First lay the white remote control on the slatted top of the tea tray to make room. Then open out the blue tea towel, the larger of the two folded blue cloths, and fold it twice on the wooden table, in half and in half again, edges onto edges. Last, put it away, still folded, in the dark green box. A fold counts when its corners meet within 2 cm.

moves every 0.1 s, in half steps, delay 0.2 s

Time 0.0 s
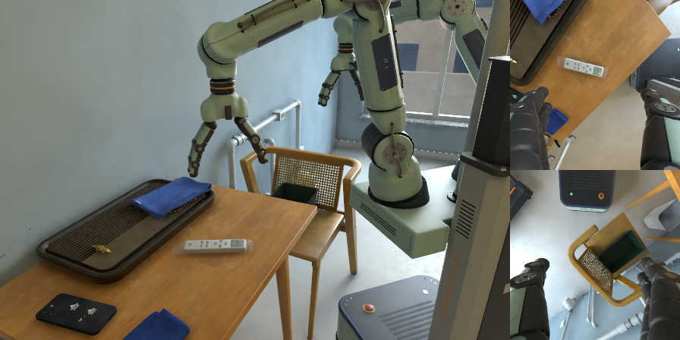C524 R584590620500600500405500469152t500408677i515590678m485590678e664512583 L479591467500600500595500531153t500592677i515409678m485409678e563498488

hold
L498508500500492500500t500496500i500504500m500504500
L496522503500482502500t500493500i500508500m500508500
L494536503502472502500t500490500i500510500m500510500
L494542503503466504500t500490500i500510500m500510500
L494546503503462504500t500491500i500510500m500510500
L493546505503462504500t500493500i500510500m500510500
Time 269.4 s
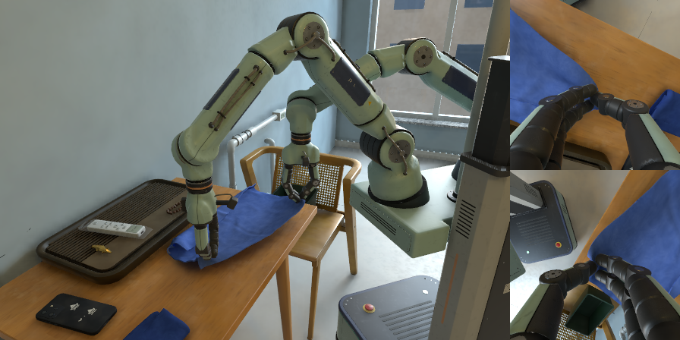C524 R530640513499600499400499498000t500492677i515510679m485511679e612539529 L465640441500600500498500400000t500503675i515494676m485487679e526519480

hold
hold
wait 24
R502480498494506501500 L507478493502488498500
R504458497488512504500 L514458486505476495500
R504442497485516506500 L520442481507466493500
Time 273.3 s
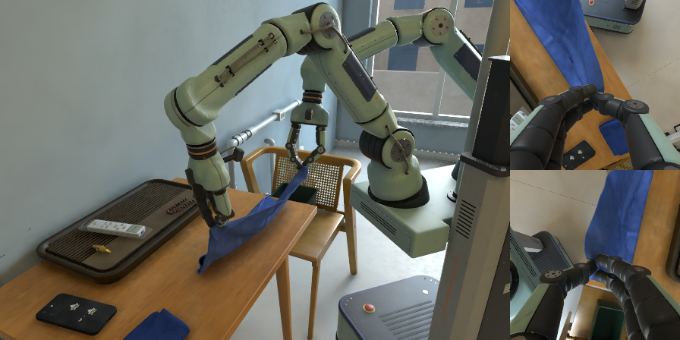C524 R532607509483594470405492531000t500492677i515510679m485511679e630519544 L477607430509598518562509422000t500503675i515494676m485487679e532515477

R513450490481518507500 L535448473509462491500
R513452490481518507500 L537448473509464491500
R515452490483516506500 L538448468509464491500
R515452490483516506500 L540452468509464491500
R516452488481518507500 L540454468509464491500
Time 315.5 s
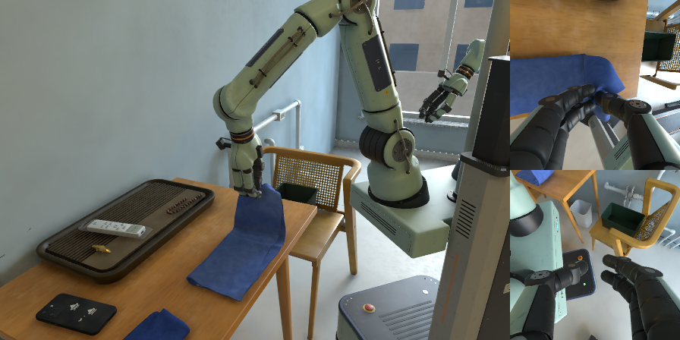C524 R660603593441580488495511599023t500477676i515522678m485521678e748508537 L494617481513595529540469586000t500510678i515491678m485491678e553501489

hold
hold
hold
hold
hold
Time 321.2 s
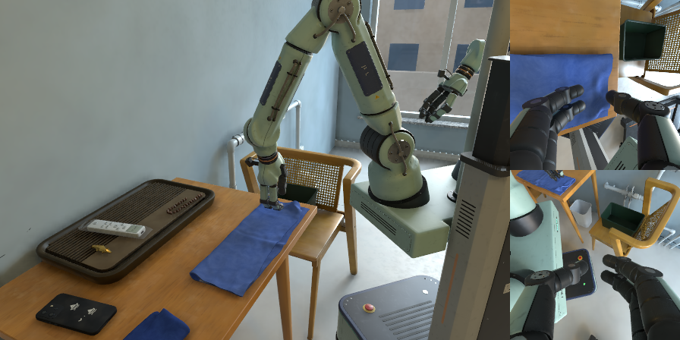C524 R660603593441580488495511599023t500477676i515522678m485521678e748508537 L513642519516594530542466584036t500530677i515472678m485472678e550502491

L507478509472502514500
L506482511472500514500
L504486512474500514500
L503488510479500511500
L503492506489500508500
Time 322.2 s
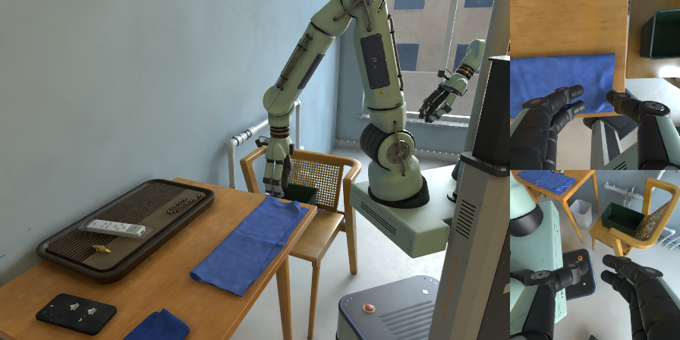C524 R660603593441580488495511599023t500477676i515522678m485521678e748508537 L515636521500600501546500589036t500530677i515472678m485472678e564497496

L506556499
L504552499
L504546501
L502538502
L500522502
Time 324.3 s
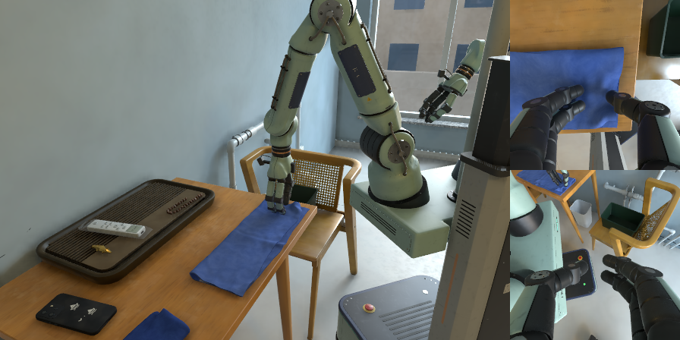C524 R660603593441580488495511599023t500477676i515522678m485521678e748508537 L516652521500600500545500589036t500530676i515472678m485472678e546504493

Lt500495500i500505500m500505500
Lt500495500i500505500m500505500
L500502500t500495500i500505500m500505500
Lt500495500i500505500m500505500
Lt500495500i500505500m500505500
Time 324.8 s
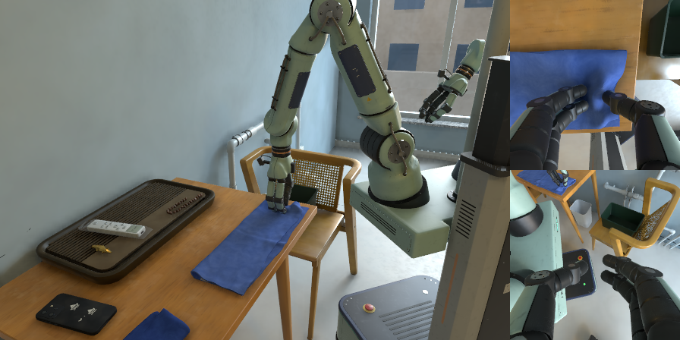C524 R660603593441580488495511599023t500477676i515522678m485521678e748508537 L516652521500600500545500589023t500523677i515478678m485478678e546504493

Lt500495500i500505500m500505500
Lt500495500i500505500m500505500
Lt500495500i500505500m500505500
Lt500495500i500505500m500506500
L500504500t500495500i500505500m500506500
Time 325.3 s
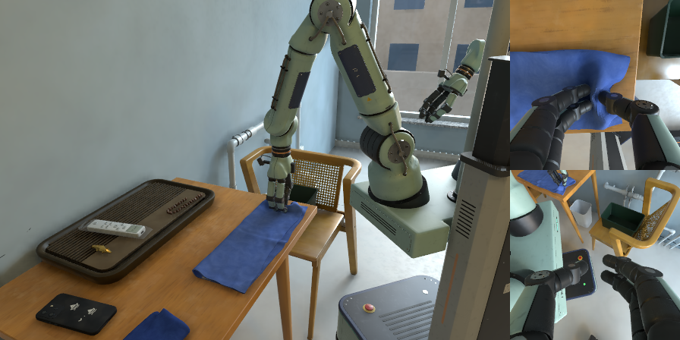C524 R660603593441580488495511599023t500477676i515522678m485521678e748508537 L516652521500600500545500589010t500516677i515484678m485484678e546504493

Lt500495500i500505500m500506500
L500502500t500499500i500506500m500507500
Li500506499m500502499
Li500507499
L500502500i500507499
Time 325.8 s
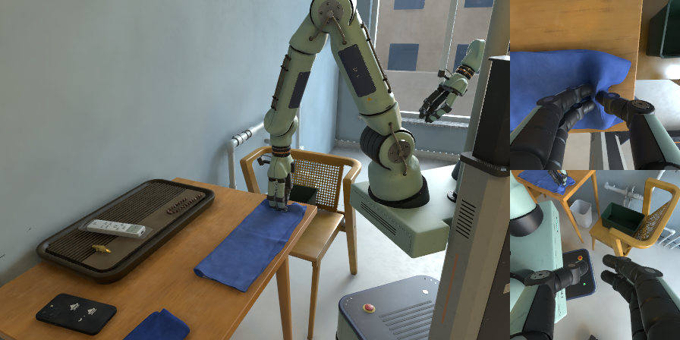C524 R660603593441580488495511599023t500477676i515522678m485521678e748508537 L516652521500600500545500589003t500514678i515489679m485488679e546504493

Lt500496498i500503498m500505498
Lt500492497i500505497m500508498
Lt500489495i500508496m500510496
Lt500488495i500509496m500510496
hold
L500502500
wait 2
L497482490502500498500
L492464483504500497500
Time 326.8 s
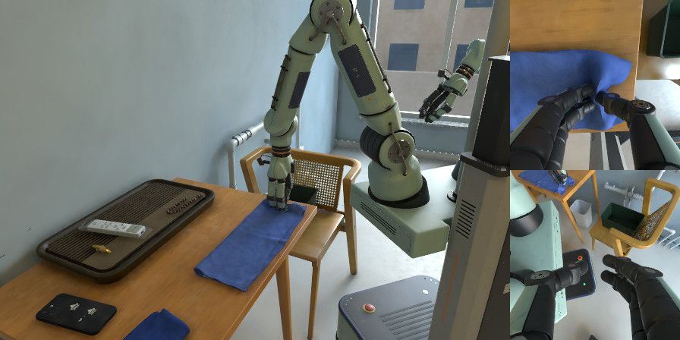C524 R660603593441580488495511599023t500477676i515522678m485521678e748508537 L516652521500600500545500589000t500513677i515490678m485490679e546504493

L489450477506500499500
L486440474508502497500e565476501
L483434468508502497500
L478430459511500494500
L474432447513500494500
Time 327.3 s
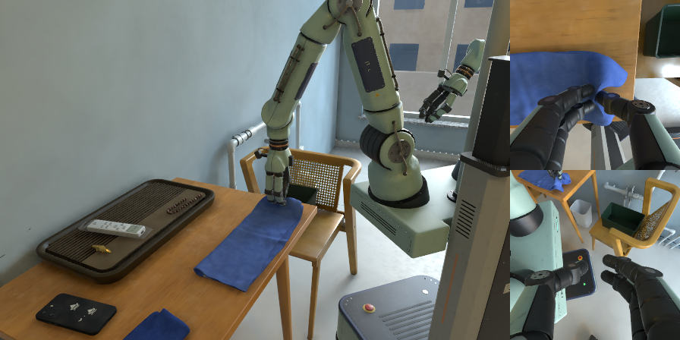C524 R660603593441580488495511599023t500477676i515522678m485521678e748508537 L514641516502600504546496589000t500513677i515490678m485490679e561498494

L464438432517500492500
L458444419519502489500
L453452410520500487500
L452460404520500487500
L450474398522500487500
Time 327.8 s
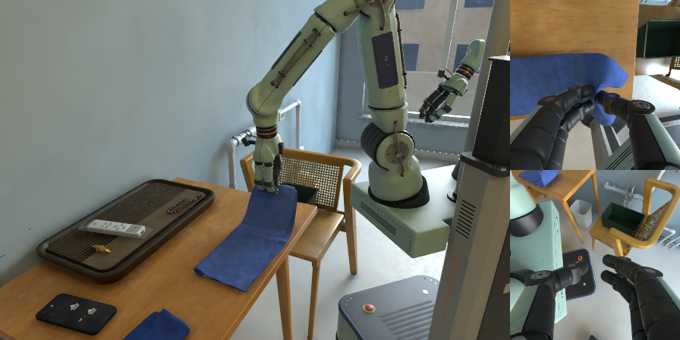C524 R660603593441580488495511599023t500477676i515522678m485521678e748508537 L506625502507598516545482587000t500513677i515491678m485490678e567497492

L449490394522500487500
L449514396522500487500
L452532400520500487500
L455542405519502489500
L457546409519500489500e399586439
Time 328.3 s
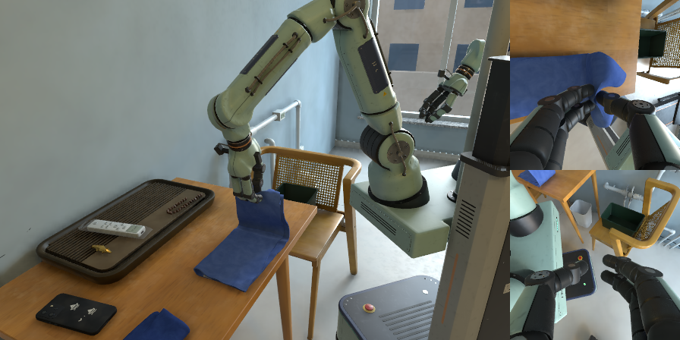C524 R660603593441580488495511599023t500477676i515522678m485521678e748508537 L494619478517592536542460582000t500513677i515491678m485490678e546505486

L460550419517500490500e414588435
L468552430513500492500
L474550447510500497500
L483548462
L486548470
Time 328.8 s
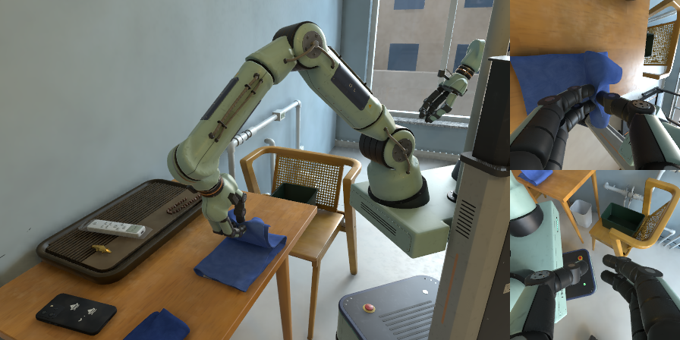C524 R660603593441580488495511599023t500477676i515522678m485521678e748508537 L482632455526582550538443573000t500513677i515491678m485490678e520529469

L489550475
L491548477
L491544479
L492534485
hold
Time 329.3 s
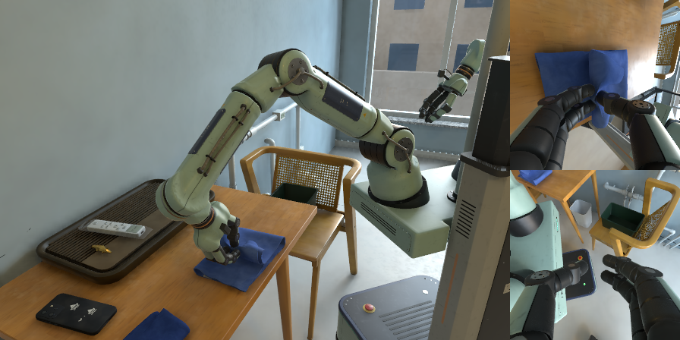C524 R660603593441580488495511599023t500477676i515522678m485521678e748508537 L479643448526582551538442572000t500513677i515491678m485490678e514538464

hold
hold
hold
L497500494
L495498491
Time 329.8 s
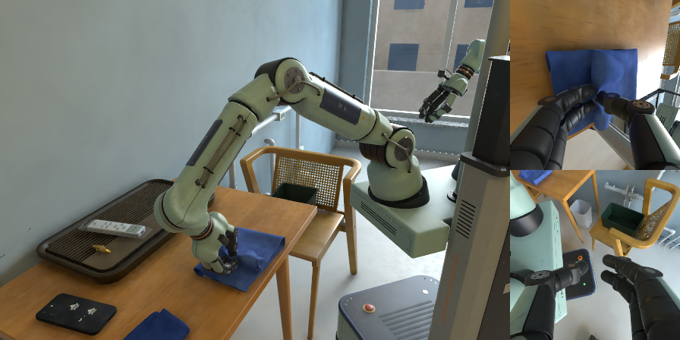C524 R660603593441580488495511599023t500477676i515522678m485521678e748508537 L478647446526582551538443573000t500513677i515491678m485490678e513541463

L495498493
hold
hold
hold
hold
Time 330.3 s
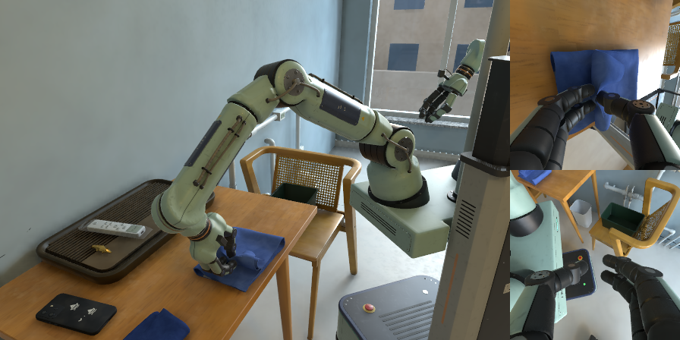C524 R660603593441580488495511599023t500477676i515522678m485521678e748508537 L477647445526582551538443573000t500513677i515491678m485490678e512542462

hold
Lt500495497i500502498m500503498
Lt500506499i500491500m500491499
Lt500515500i500482501m500483500
Lt500516500i500482501m500482500
hold
Li500495500m500495500
Lt500501500
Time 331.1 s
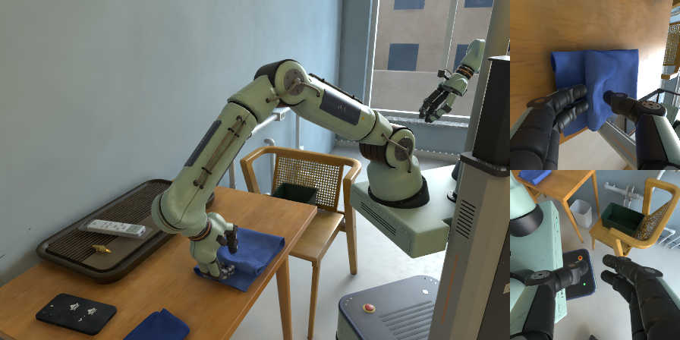C524 R660603593441580488495511599023t500477676i515522678m485521678e748508537 L477647445526582551538443573031t500527676i515475678m485474678e512542462

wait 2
L495478491t500503500i500497500m500497500
L492456483
L494442487494500501500i500497500
L503442504490500503500
L514456528483500508500
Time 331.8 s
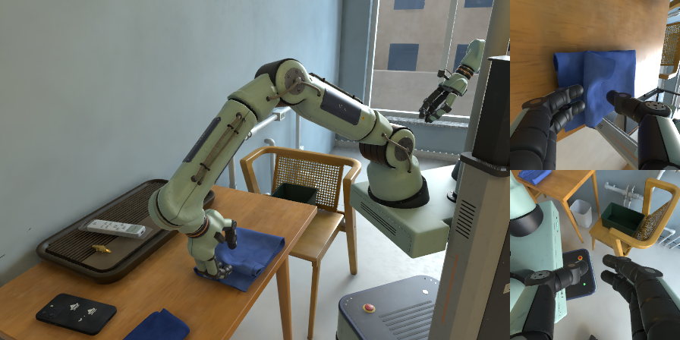C524 R660603593441580488495511599023t500477676i515522678m485521678e748508537 L476643443526582551538443573040t500532676i515470678m485470678e513541462

L527474549477500511500
L533482562472500514500
L536484570470500514500
L538484571470500514500
L538484573468500515500
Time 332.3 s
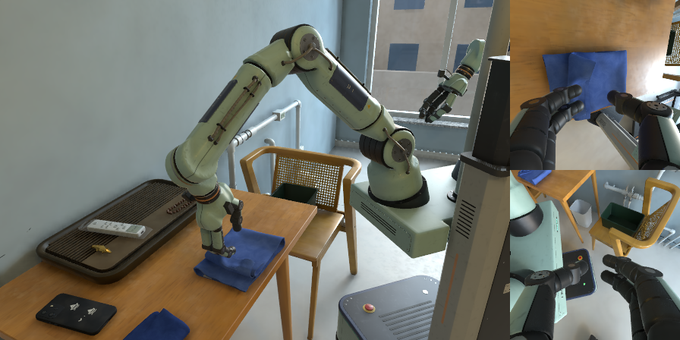C524 R660603593441580488495511599023t500477676i515522678m485521678e748508537 L481633453517592534542462582042t500533676i515468678m485469678e528518478

L536484574468502515500
L536486572470502514500
L531488560474500514500
L525490547479500511500
L514494528489500506500
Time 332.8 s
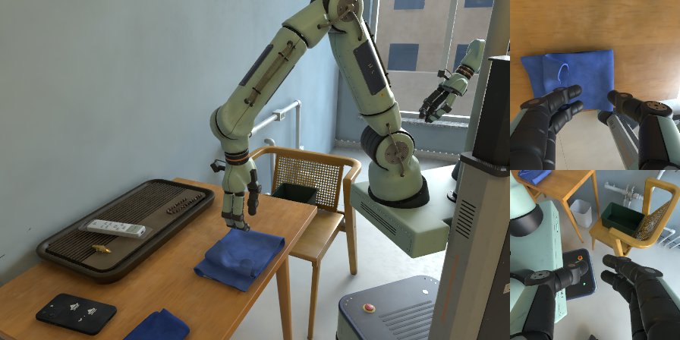C524 R660603593441580488495511599023t500477676i515522678m485521678e748508537 L491630470504600508546491589042t500533676i515468678m485469678e553502487

L506498511
hold
L500500500
hold
L500502500500504500500
